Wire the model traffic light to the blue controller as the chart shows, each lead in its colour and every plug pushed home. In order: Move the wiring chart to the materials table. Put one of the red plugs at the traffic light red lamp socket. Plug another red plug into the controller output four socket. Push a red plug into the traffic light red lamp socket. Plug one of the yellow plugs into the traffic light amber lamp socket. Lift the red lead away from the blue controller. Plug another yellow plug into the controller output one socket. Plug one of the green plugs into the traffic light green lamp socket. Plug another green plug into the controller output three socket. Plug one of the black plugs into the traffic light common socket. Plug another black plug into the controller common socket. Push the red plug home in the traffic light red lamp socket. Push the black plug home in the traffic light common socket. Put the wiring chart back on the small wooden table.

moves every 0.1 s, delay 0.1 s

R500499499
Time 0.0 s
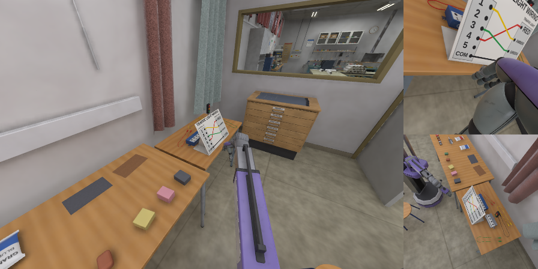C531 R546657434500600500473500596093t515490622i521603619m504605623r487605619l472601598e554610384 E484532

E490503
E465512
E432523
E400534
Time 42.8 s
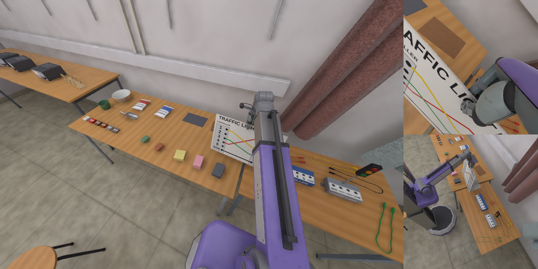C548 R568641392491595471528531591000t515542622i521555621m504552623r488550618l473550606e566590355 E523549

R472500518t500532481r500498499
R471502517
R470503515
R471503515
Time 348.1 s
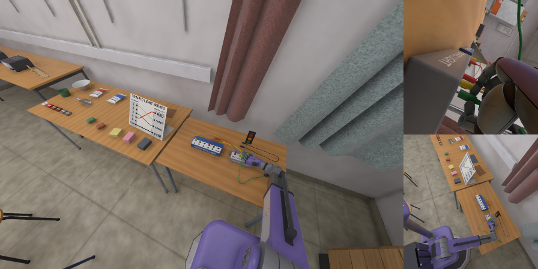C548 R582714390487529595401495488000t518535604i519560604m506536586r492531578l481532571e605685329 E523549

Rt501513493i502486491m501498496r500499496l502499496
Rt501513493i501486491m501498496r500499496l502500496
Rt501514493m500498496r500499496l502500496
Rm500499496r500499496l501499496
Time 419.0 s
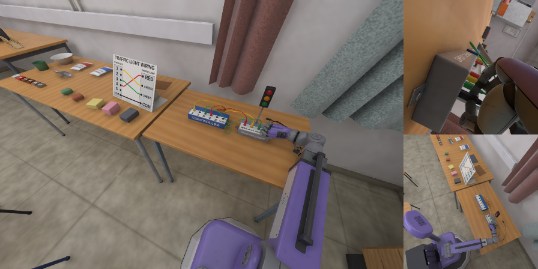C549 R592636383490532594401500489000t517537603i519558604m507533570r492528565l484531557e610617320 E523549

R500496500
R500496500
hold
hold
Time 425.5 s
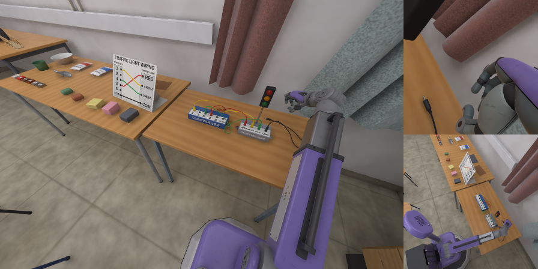C549 R618613400505595529489471595007t517529604i518567605m506536587r492532578l482532570e610580337 E523549

R502507521495512514500
R501508520495513514500
R499511518495513515500
R498513516495513515500
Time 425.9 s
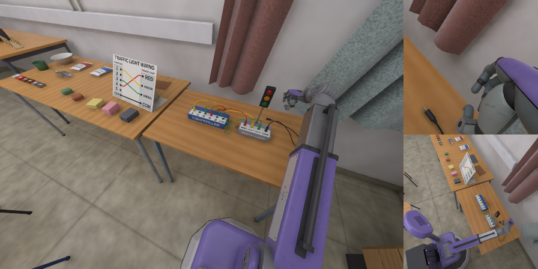C549 R618616408490597522510479597007t517529604i518567605m506536587r492532578l482532570e612581347 E523549

R497516514495514514500
R495516512495514513500
R492517508495514513500
R489518505495514513500
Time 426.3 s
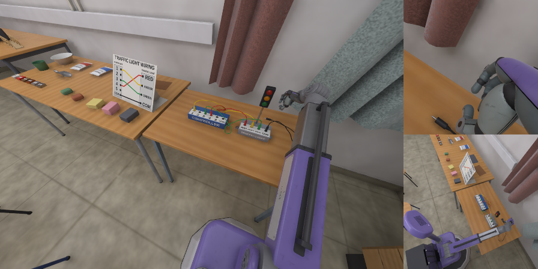C549 R616623414475595519531489595007t517529604i518567605m506536587r492532578l482532570e613584355 E523549

R489515502496512511500
R490511500497509508500
hold
R498502499
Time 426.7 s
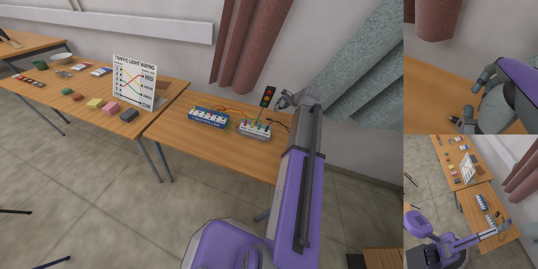C549 R612629415465592518545500589007t517529604i518567605m506536587r492532578l482532570e610589357 E523549

hold
R500499499500500500500
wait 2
R502499499 B499501500
R503499499 B499502500
R504499499 B499503500
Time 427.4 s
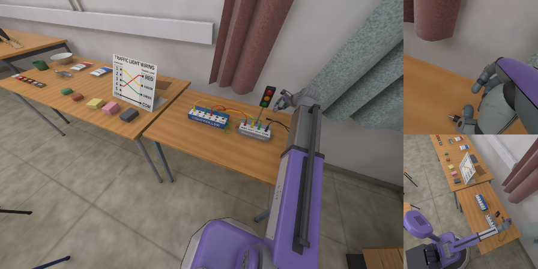C549 R612629415465592518546500589007t517529604i518567605m506536587r492532578l482532570e609589357 E523549

R505499500 B498504500
R507499500 B497506500
R508498499 B496507500
R509499499 B496508500
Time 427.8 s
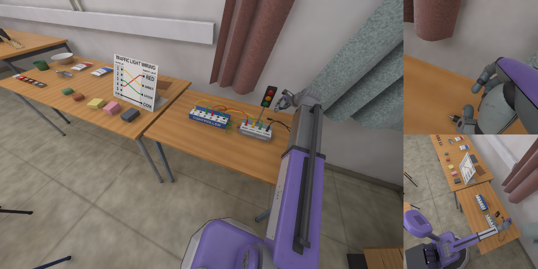C549 R613629415465592518546500589007t517529604i518567605m506536587r492532578l482532570e610589357 E523549

R510499500 B496508500
R511499500 B495509500
R513498500 B495510500
R514498500 B494511500
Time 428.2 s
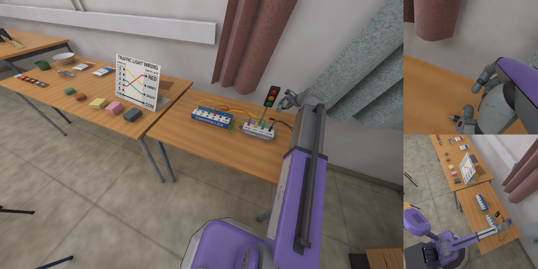C549 R618629416465592519547500588007t517529604i518567605m506536587r492532578l482532570e613589358 E523549

R515499501 B494512500
R515499500 B493513500
R516499500 B493513500
R517499500 B493514500
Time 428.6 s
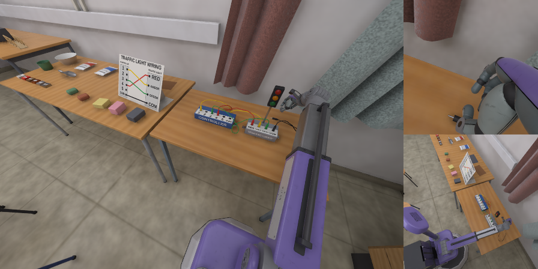C549 R623631419465592518545500589007t517529604i518567605m506536587r492532578l482532570e619591362 E523549

R518499500 B493514500
R518499501 B493515500
R519498500 B492515500
R519498501 B492515500
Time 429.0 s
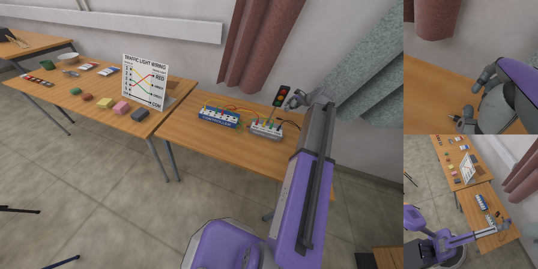C549 R625630417464592518545500590007t517529604i518567605m506536587r492532578l482532570e621590360 E523549

R519498500 B492516500
R518499501 B492516500
R519499500 B492516499
R519499500 B492515499
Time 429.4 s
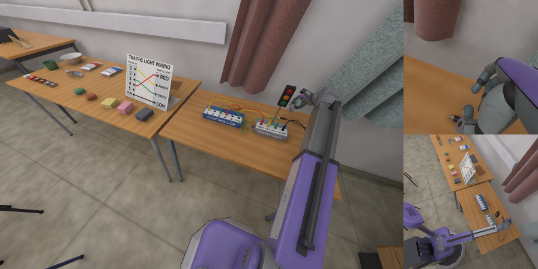C549 R632627417465592518545500589007t517529604i518567605m506536587r492532578l482532570e627587361 E523549

R519499500 B492515500
R518499501 B492515500
R518499500 B492515500
R518499500 B493514500
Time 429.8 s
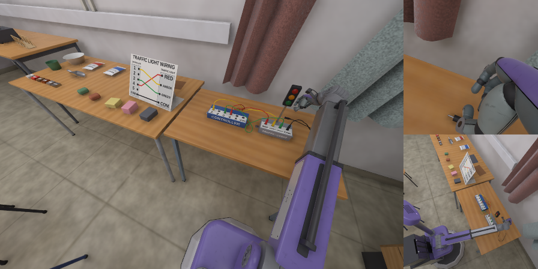C548 R643630424464592518545500589007t517529604i518567605m506536587r492532578l482532570e637590369 E523549

R518499500 B493514500
R517499501 B493514500
R515499500 B493513500
R514499500 B494512500
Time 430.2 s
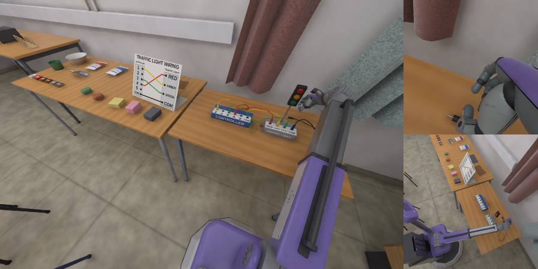C549 R649633416465592518546500589007t517529604i518567605m506536587r492532578l482532570e643592361 E523549

R514499500 B494511500
R513499500 B494510500
R512498500 B495510500
R510499500 B496509500
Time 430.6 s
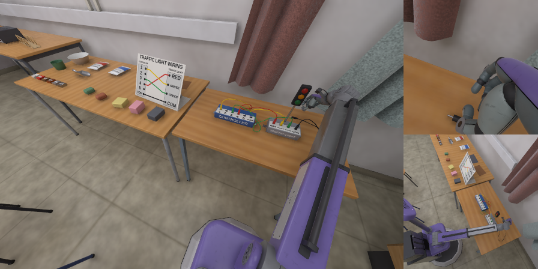C548 R656631420465592518545500589007t517529604i518567605m506536587r492532578l482532570e649591365 E523549

R509499500 B496507500
R509499499 B496506500
R507498499 B497506500
R505499500 B498505500
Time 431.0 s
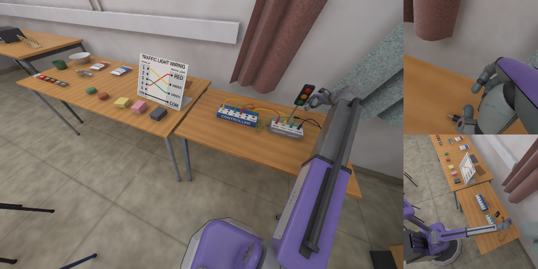C548 R663629422465592518546500589007t517529604i518567605m506536587r492532578l482532570e655589368 E523549

R504499499 B498504500
R503499499
hold
hold
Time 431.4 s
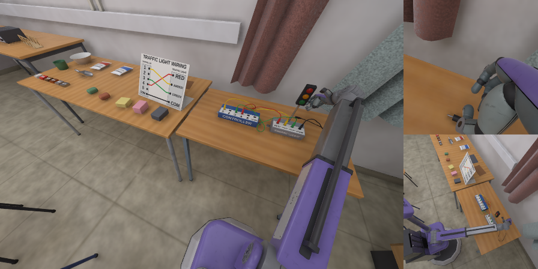C549 R661631421464592518544500590007t517529604i518567605m506536587r492532578l482532570e655590366 E523549

R500499499
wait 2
R499504499
R499509499
R499517499
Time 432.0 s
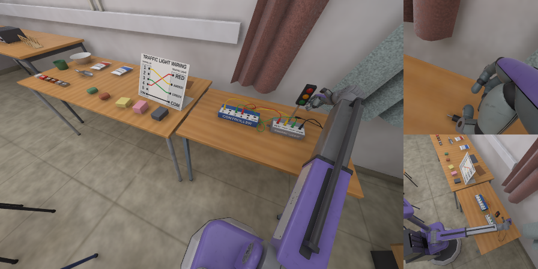C549 R661631421464592518544500590007t517529604i518567605m506536587r492532578l482532570e655591366 E523549

R499521500500499500500
R499525500
R499525500
R499525499500499500500
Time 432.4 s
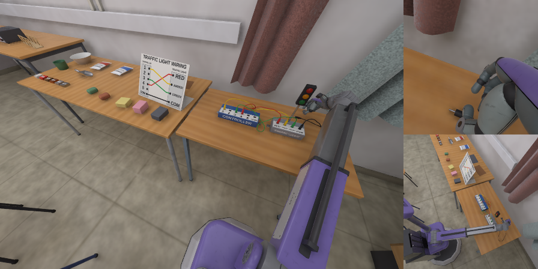C549 R661639421464592517543500590007t517529604i518567605m506536587r492532578l482532570e655598366 E523549

R500524499
R500520499
R500515499
hold
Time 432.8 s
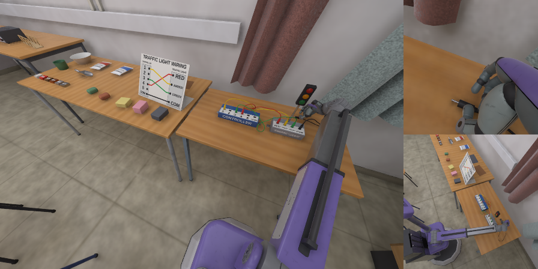C549 R661649421464592517542500591007t517529604i518567605m506536587r492532578l482532570e655606366 E523549

hold
R500499499
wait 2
R500500500501500500500
R500502501503499499500
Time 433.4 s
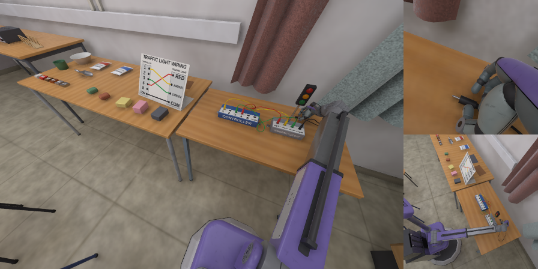C549 R661651421464592517543500591007t517529604i518567605m506536587r492532578l482532570e655608366 E523549

R500504501504499499500
R499504501
R500505500
R499504500
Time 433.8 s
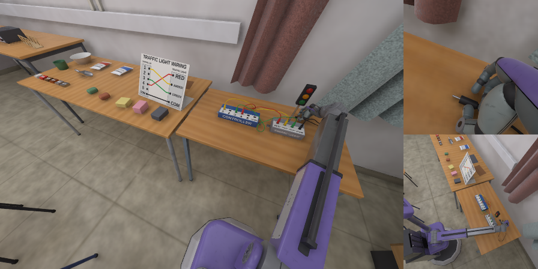C549 R661653422465591520542497591007t517529604i518567605m506536587r492532578l482532570e655611366 E523549

R500503499
R499502499
R500502499
hold
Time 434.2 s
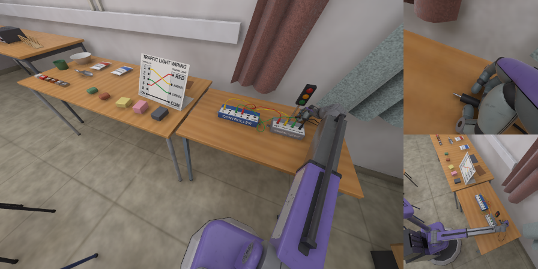C549 R661655422465591520542497591007t517529604i518567605m506536587r492532578l482532570e654612366 E523549

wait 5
Rt500502500i500497499
Rt500505500i501495499
hold
Ri501496499
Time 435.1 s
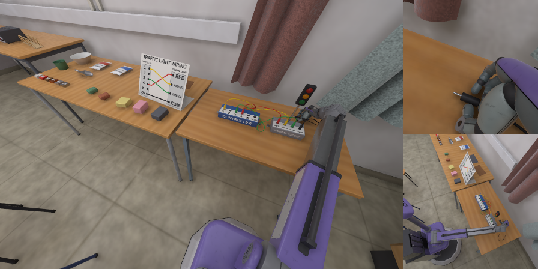C549 R661655422465591520542497591004t518531604i518564605m506536587r492532578l482532570e655613366 E523549

Ri500496499
Ri500496499
Rt499502501i500496500
Rt500499500i500500501
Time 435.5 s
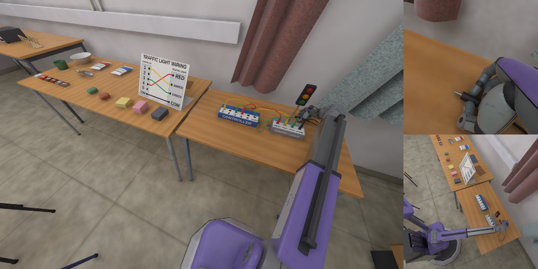C549 R661655422465591520542497591000t518534604i519560604m506536587r492532578l482532570e655613366 E523549

R500500499t500501499i500499499m500499497r500499497l501500498
Rm500498496r500499496l501499496
Rt500503499i501497498m500498496r500499496
Rm500498496r500499496l501499496
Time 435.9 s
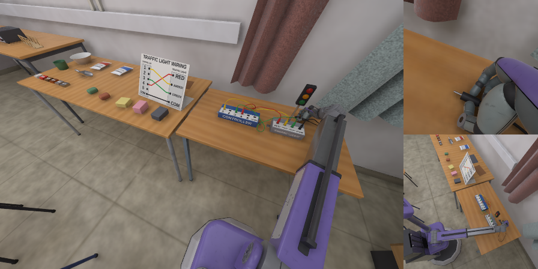C549 R661655422465591520542497591000t518535603i519559603m506535585r492531576l482532569e655613366 E523549

Rm500499496r500499496l501500496
Rr500499496l501500497
Ri500497499m500500497r500499496
R500499499
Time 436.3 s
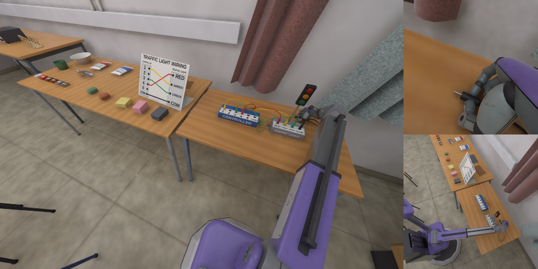C549 R661655422465591520542497591000t518536603i519559603m507533580r492530572l483531564e655613366 E523549

R500497499
R499495500
R499491500t499500500m500500499
R499488500t499500499
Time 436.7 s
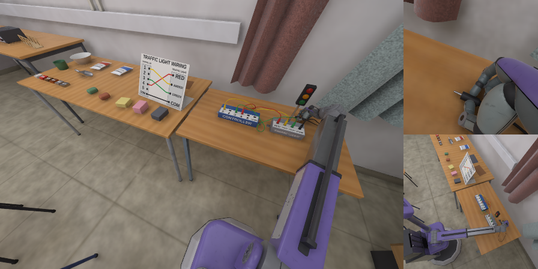C549 R661655422465591520542497591000t518536604i519559604m507533578r492529570l483531563e655612366 E523549

R500484502502497499500
R501480505503493498500t500501499
R501468504504487495500
R499454500504483493500
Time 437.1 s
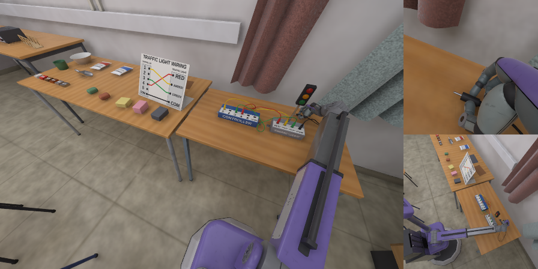C549 R661649423465591520538494592000t518535604i519559604m507534578r492529570l483531563e655608366 E523549

R496445496504483492500
R494442494503484491500
R493442495503487490500
R493442497504489489500
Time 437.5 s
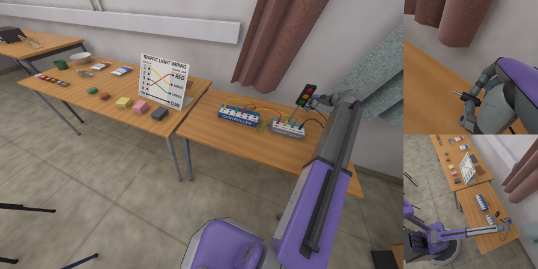C549 R660630422471594517516487598000t518535604i519559604m507534578r492529570l483531563e658592367 E523549

R491443501506490488500
R488444504508490486500
R482450509508489484500
R476457512506488482500
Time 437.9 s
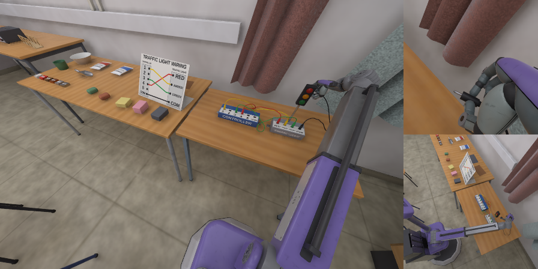C549 R657609423484596521499479598000t518535604i519559604m507534578r492529570l483531563e654574366 E523549

R470468515504487481500
R465477515503486480500
R462485512502486481500
R459491507501485481500
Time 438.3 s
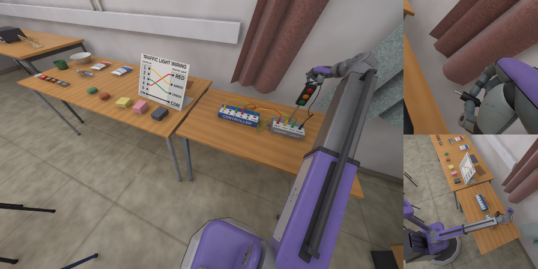C549 R647596428504596527477475594000t518535604i519559604m507534578r492529570l483531563e642562370 E523549

R456497501500485482500
R454500496500484482500
R453505492501484483500
R454509489503483484500
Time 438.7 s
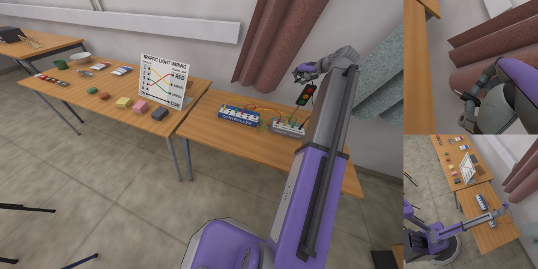C549 R631594430523593530453483587000t518535604i519559604m507534578r492529570l483531563e625560371 E523549

R457513487507485485500
R461515485512488486500
R467515485517491488500
R470514485520492490500
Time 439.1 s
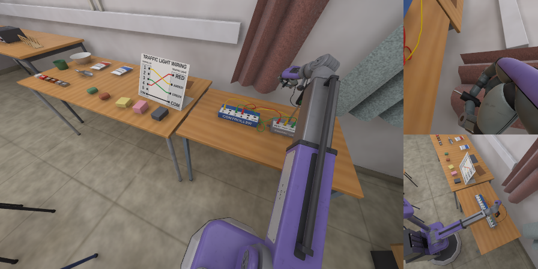C549 R615598426534583544434488574000t518535604i519559604m507534578r492529570l483531563e609567364 E523549

R472513484522494492500
R473512484522496493500
R473510484522497493500
R473510483521498493500
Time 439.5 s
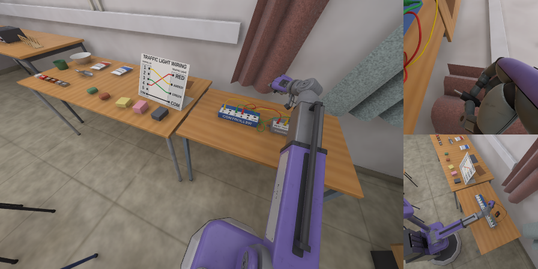C549 R604603421539563568426477563000t518536604i519559604m507534577r492529570l483531563e598582349 E523549

R476511484518498493500
R479511485515498492500
R483512488513498492500
R486513489511498493500
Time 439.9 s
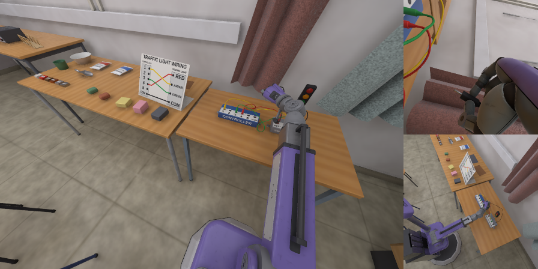C549 R594606416541540582422470555000t518536604i519558604m507534577r492529570l483531563e589597337 E523549

R486522492506498493500
R484532496500498493500
R484541500493496490500
R487544501487496488500
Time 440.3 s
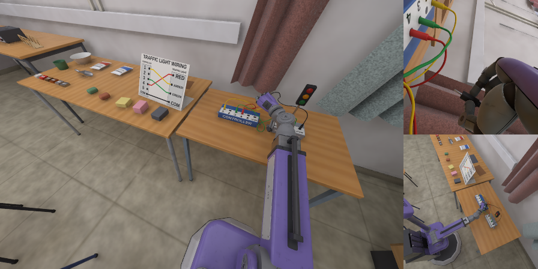C549 R588615413543529586418473550000t518536604i519558604m507534577r492529570l483531563e583607333 E523549

R493538500485496488500
R497528499487497491500
R501514498492499495500
Rt500502499i501497499m500500501
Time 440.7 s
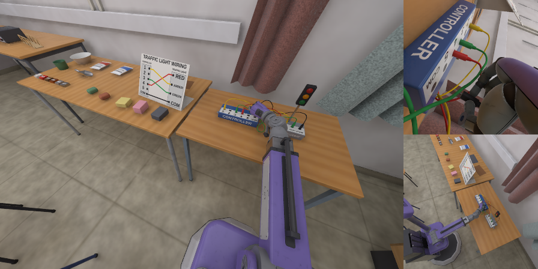C549 R585630413543535583413493548000t518536604i519558604m507534577r492529570l483531563e581612335 E523549

hold
hold
hold
hold
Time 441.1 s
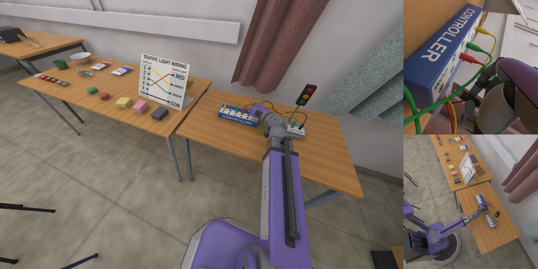C549 R585631413544537582413496549000t518536604i519558604m507533578r492529570l483531563e581612335 E523549

hold
R500501499501500498500
R500502499502500497500
R500504499504500494500
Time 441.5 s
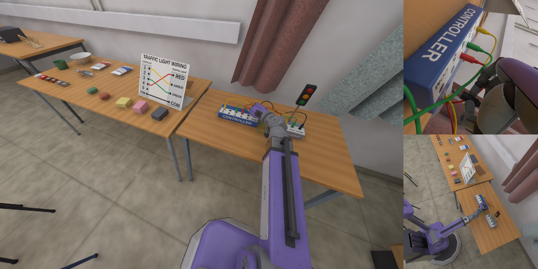C549 R585631413545536582413497549000t518536604i519558604m507533578r492529570l483531563e581612335 E523549

R501504498505500493500
R501506498505500493500
R501506498504500495500
R501505498502500497500
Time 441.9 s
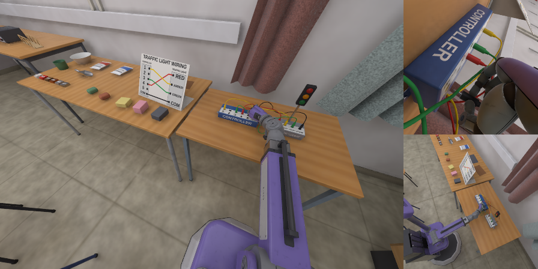C549 R585633413547527584413502549000t518536604i519558604m507533578r492529570l483531563e580616334 E523549

R501503499
hold
hold
hold
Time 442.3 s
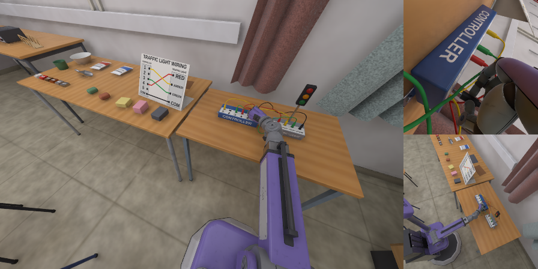C549 R585635413548526584413503549000t518536604i519558604m507533578r492529570l483531563e579618334 E523549

hold
R500500499
hold
R500501499
hold
R501501499
hold
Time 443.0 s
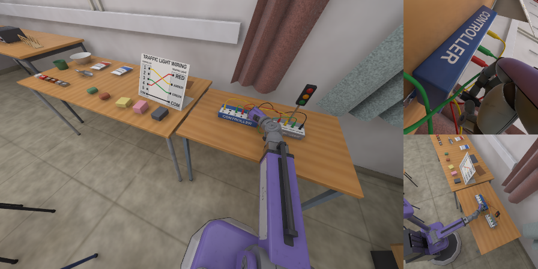C549 R585635413548526584413503549000t518536604i519558604m507533578r492529570l483531563e579618334 E523549

R501501499
hold
R500502499
R500499500
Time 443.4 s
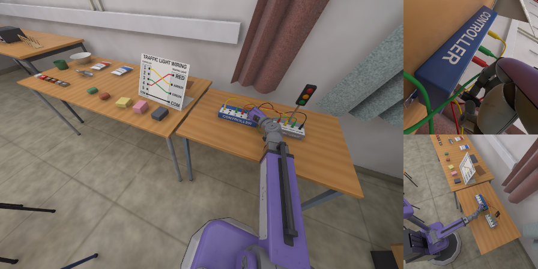C549 R585636413548526584413503549000t518536604i519558604m507533578r492529570l483531563e579619334 E523549

hold
R501498500
hold
hold
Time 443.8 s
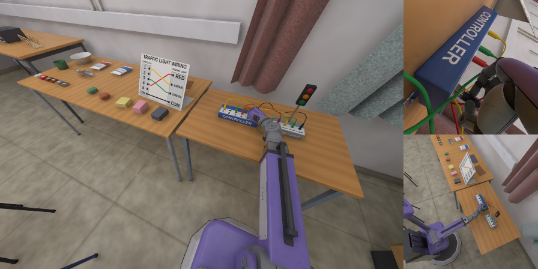C549 R585636413548526584413503549000t518536604i520558604m507533578r492529570l483531563e579619334 E523549

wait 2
R501498500
R501498501
R501498502
R501499502
R501499502
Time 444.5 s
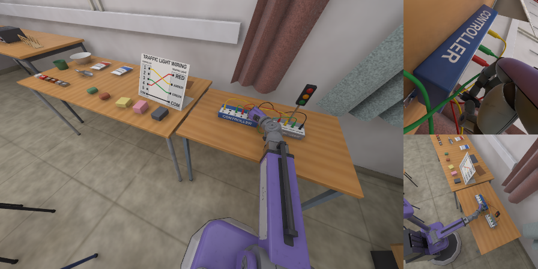C549 R586635413548526584413503549000t518536604i520558604m507533578r492529570l483531563e580618334 E523549

hold
hold
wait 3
R500500499
R500501499
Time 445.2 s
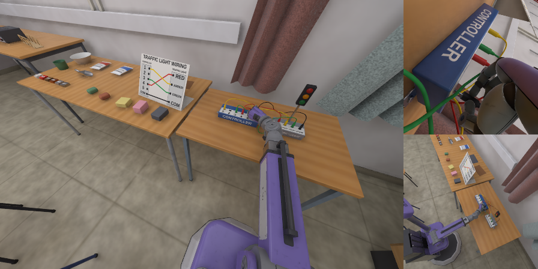C549 R586635414548526584413503549000t518536604i520558604m507533578r492529570l483531563e580618335 E523549

hold
R501500499
R501501499
hold
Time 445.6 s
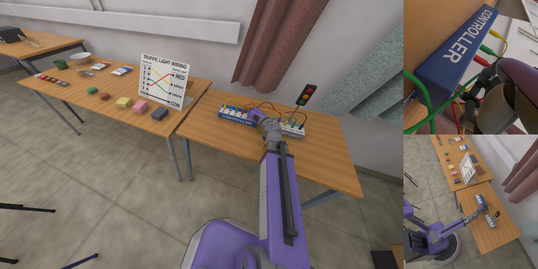C549 R586636414548526584413503549000t518536604i520558604m507533578r492529570l483531563e580619335 E523549

R500501499
hold
hold
R500500499
